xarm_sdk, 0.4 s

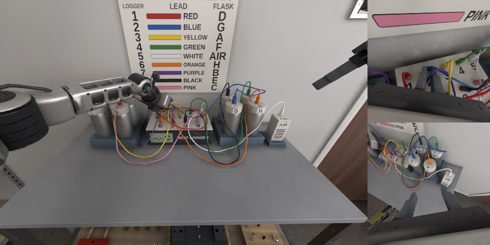R 470 -379 1096, 48 31 -82, 55 -83 0, 60. L 704 46 912, 60 -34 -72, -49 -87 0, 11. Base. Head -3 31. Camera 130 -4 1192, 85 -4 -52, -4 -100 0
right.set_servo_cartesian([470.5, -379.2, 1096.4, 179.8, -34.8, 33.6])
right.set_gripper_position(463)
left.set_servo_cartesian([704.3, 46.3, 912.3, -180.0, -43.7, -29.5])
left.set_gripper_position(83)
base.move(0.0, 0.0, 0.0)
head.move(-2.5, 31.5)

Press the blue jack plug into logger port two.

right.set_servo_cartesian([470.4, -379.3, 1096.4, 179.8, -34.8, 33.6])
left.set_servo_cartesian([704.2, 46.2, 899.3, -180.0, -43.8, -29.5])
left.set_gripper_position(0)
head.move(-2.4, 31.6)
